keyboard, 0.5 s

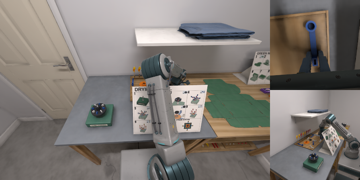R 302 594 552, 1 100 0, 2 0 -100, 17. Base. Camera 615, 0 69 72, 100 0 0

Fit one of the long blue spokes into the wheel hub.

> r11 x9
